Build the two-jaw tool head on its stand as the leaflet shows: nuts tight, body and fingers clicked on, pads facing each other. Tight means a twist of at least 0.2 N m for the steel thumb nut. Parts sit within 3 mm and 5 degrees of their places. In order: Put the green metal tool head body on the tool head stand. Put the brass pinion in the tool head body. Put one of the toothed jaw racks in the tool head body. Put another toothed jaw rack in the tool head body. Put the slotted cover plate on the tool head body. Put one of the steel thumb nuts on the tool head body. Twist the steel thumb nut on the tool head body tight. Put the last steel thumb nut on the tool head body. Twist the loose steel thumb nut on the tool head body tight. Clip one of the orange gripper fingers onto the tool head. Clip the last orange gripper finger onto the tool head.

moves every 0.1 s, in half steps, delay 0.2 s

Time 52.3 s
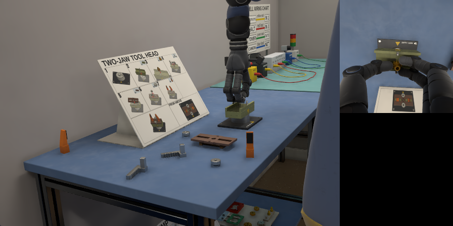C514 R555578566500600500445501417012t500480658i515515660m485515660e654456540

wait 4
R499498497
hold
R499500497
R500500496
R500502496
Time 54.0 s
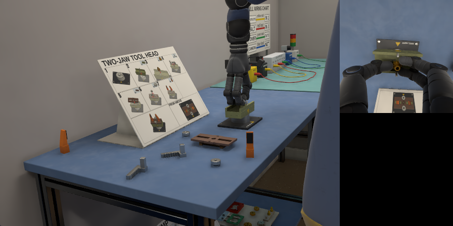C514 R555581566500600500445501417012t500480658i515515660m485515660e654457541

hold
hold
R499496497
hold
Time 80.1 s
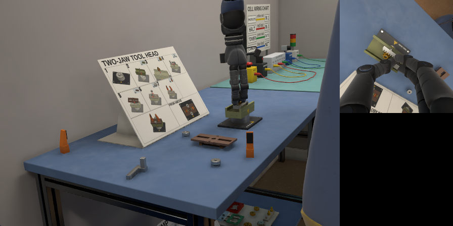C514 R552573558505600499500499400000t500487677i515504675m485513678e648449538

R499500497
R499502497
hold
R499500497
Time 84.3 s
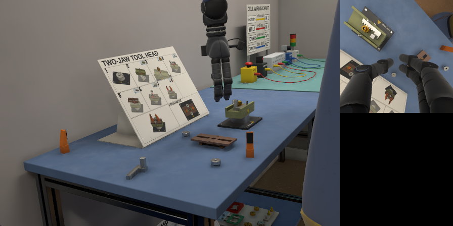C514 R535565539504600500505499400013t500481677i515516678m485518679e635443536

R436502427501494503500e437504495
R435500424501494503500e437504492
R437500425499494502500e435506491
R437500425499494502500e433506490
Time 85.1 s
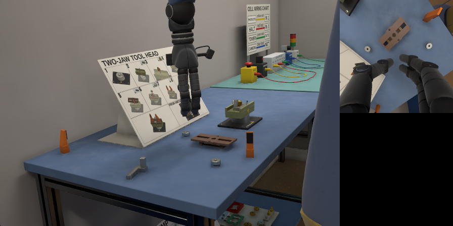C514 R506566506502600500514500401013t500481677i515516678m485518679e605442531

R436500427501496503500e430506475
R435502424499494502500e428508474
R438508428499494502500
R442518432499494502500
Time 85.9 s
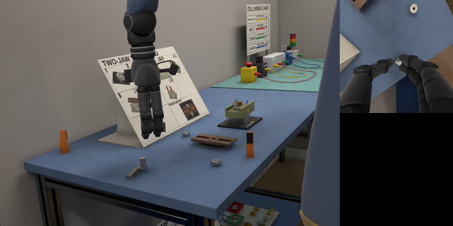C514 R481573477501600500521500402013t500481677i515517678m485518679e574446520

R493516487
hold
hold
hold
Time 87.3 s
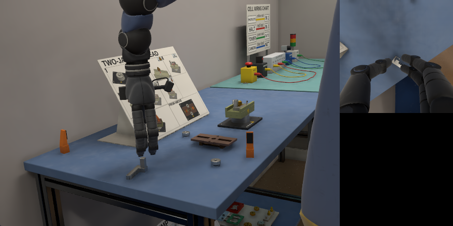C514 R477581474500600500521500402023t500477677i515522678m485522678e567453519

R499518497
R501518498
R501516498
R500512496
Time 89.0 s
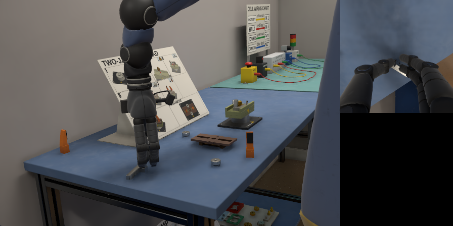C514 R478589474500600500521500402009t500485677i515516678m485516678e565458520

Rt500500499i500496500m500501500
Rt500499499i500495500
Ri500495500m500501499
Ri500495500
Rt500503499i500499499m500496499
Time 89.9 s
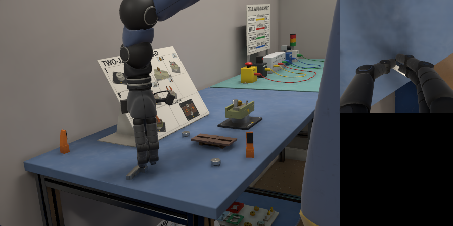C514 R478589474500600500521500402002t500487676i515507677m485515678e565458520

Rm500491497
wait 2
R499496497
R499492497
R499488497
R499484497
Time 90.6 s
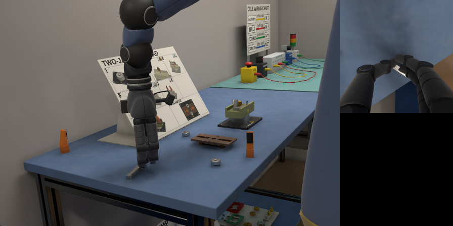C514 R478589474500600500521500402000t500489675i515504675m485515678e565458520

R499482497
R499480497
R499482497
R499484497
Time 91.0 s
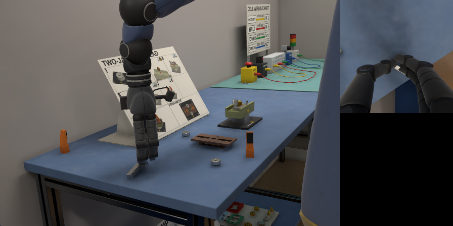C514 R478587474500600500521500402000t500490675i515504675m485515678e566457520

R499486497
R501488498
hold
hold
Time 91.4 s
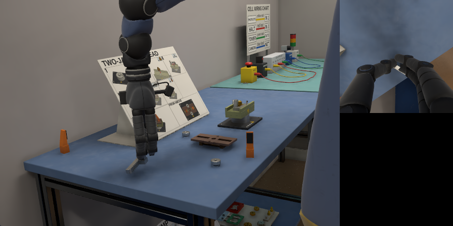C514 R477583474500600500521500402000t500490675i515504675m485515678e567455519

hold
hold
hold
R502484501t500508497i500497499m500487495e504488497
R504468505t500509496i500496499
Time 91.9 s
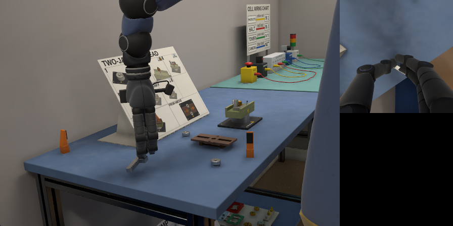C514 R478583474500600500521500402000t500490675i515504675m485515678e567454519

R507450508
R511438510t500509496m500487495
R514430516
R518432523
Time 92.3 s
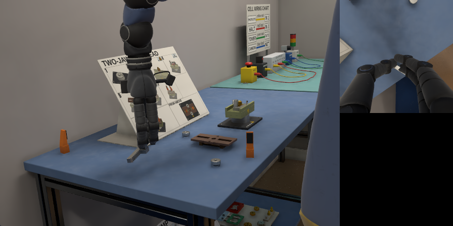C514 R479575475500600500521500402000t500490675i515503675m485515678e570450519

R532454539500502500500e553474516
R545478552499504502500e565488526
R552490560498504504500e574500536
R553494563498504504500e574506536
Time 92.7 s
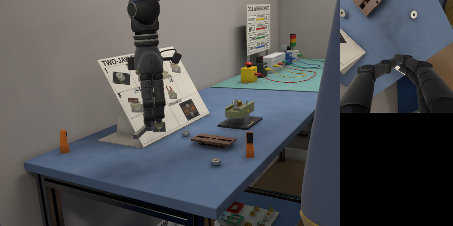C514 R485564483499600500520500402000t500490675i515503675m485515678e579442521

R552494560497504501500e571506532
R550494559497504501500e571508527
R551494562499504502500e574508527
R552496560499504502500e575508525
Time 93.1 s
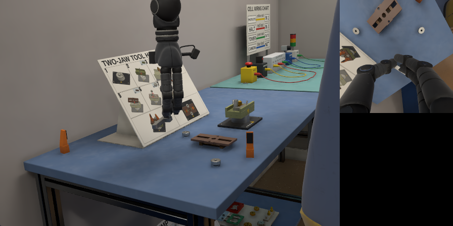C514 R496563497497600498517498401000t500490675i515503675m485515678e596442528

R552494560499506502500m500486494e574508522
R552494560499506502500e575510520
R553492563499504502500e576510519
R553492563499504502500e575510516
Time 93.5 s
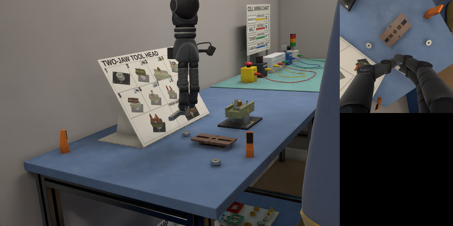C514 R508563511495600497513497401000t500490675i515503675m485515678e612443533

R553494563499504502500e574510513
R552496560499504502500e571512511
R552494560498504504500e570512509
R552494560499504502500e569510506
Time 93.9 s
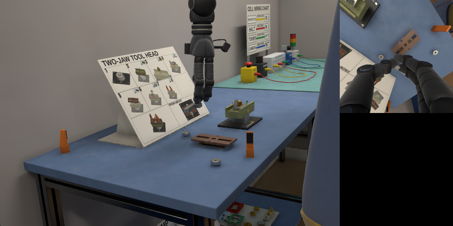C514 R519562525493600496510496401000t500490675i515503675m485515678e628445536

R554494561499504502500e565514504
R552494560499504502500e563514503
R553492563499504502500e562514502
R555494564499504502500e560514501
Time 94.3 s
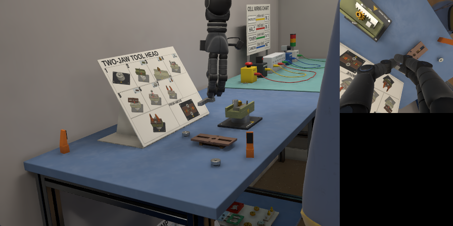C514 R531561539490599494507495400000t500490675i515503675m485515678e643447538

R554494561499506502500e556514500
R554494561501506503500e555514499
R555496560501504503500e551514497
R553498559499502502500e544514498
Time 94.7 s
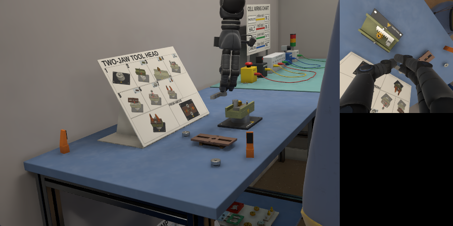C514 R543561553488599493504494400000t500490675i515503675m485515678e656450538

R556500558e539514498
R556506558e537514499
R548512547e530516499
R540518536e524518501
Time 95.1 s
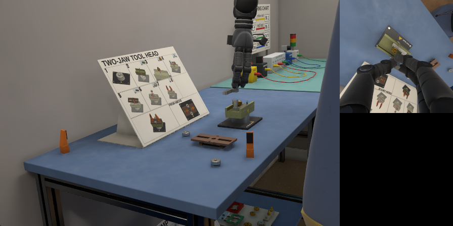C514 R555561567487599492503493400000t500490675i515503675m485515678e666452537

R526522520e512518504
R512522508e504516505
R504514502e500512504
hold
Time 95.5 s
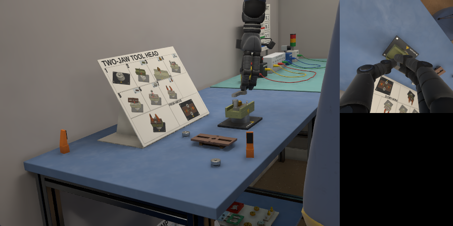C514 R562566574487599493503493400000t500490675i515503675m485515678e672455537

hold
hold
hold
hold
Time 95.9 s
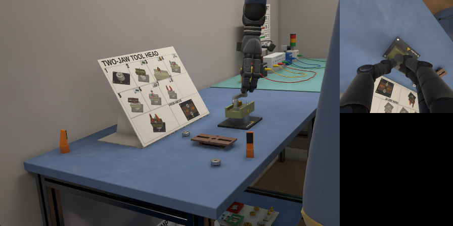C514 R563568574487599493503493400000t500490675i515503675m485515678e672456537

hold
R498498495
R498498495502500501500
R497500496
R497500496504500502500t500508497m500485494
R498502495504498502500
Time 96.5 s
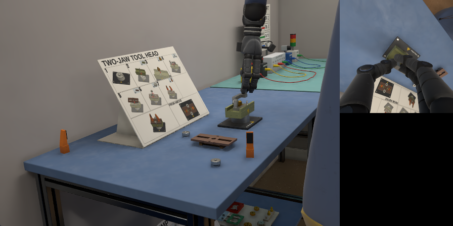C514 R563568574487599494503494400000t500490675i515503675m485515678e672456537

R498502495504498502500
R498502495
R497502496502500501500
R497504496
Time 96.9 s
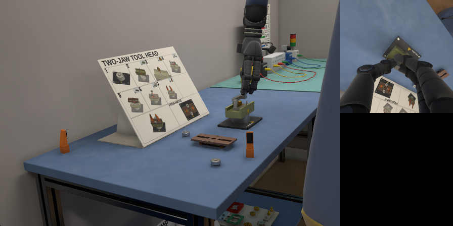C514 R562569574486599495504496400000t500489676i515503675m485514678e673457537

R497504496502500501500
R499502497
R499500497
R500500496
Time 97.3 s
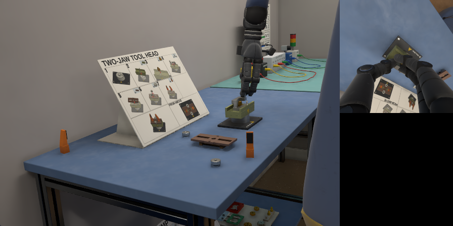C514 R562571574485599496504497400000t500489676i515503675m485514678e673458537

R500500496
hold
hold
hold
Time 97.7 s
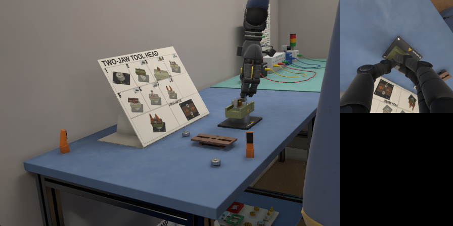C514 R562572573485599497504497400000t500489676i515503675m485514678e673458537

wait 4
R499498497
R500498500
R500498500
R501498498
hold
hold
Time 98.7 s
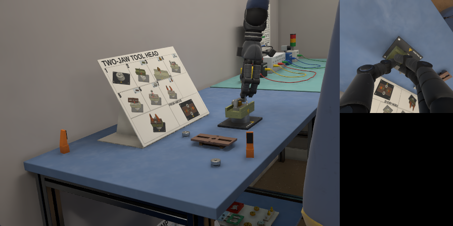C514 R562572574485599497504497400000t500489676i515503675m485514678e673458538

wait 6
R499498497
hold
hold
R499498497
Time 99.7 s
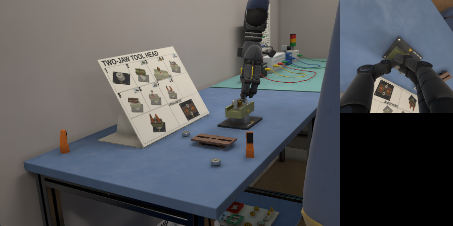C514 R562573574485599497504497400000t500489676i515503675m485514678e673459538

hold
R499498497
R499500497
hold
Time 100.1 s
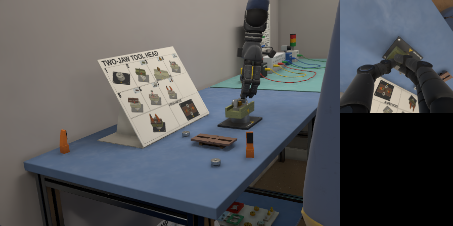C514 R562573574485599497504497400000t500489676i515503675m485514678e673459538

R499496497i500497498m500484493
hold
hold
hold
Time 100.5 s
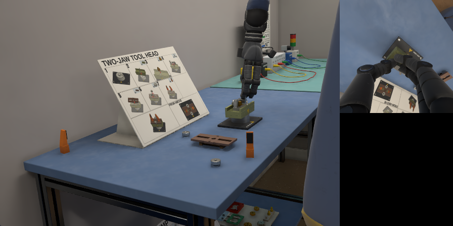C514 R562573574485599497504497400000t500490676i515503675m485514678e673459538

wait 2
R497496496
R497496496498500499500
hold
R497496496499500497500
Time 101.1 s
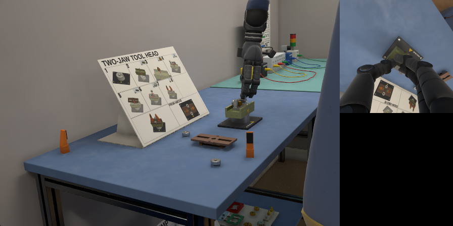C514 R562573574485599496504497400000t500489676i515503675m485514678e673459538

R497496496497500496500
R497496496497500496500
R499496497
hold
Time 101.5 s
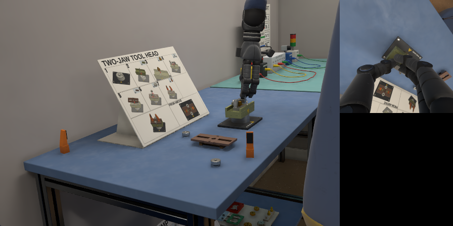C514 R562573574487599495504495400000t500490676i515503675m485514678e671458538

hold
hold
hold
hold
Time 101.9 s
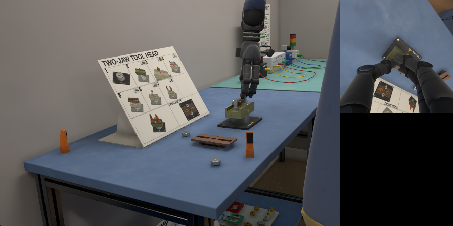C514 R562573574488599494504495400000t500489676i515503675m485514678e670458538

hold
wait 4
R501496498
hold
hold
